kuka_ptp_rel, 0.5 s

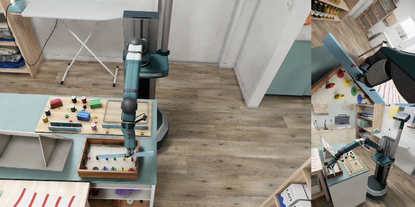R joints 3 47 65 23 -14, 815 -37 122, 14 -16 -98, 98 14 12, 0, tips 15 39 123, 22 51 125, 4 51 125. Torso joints 588. Base. Camera 1416 28 1133, -68 5 -73, 2 100 6

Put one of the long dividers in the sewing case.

PTP_REL {A1 3.25, A2 0.64, A3 -0.80, A4 0.18, A5 -0.09}
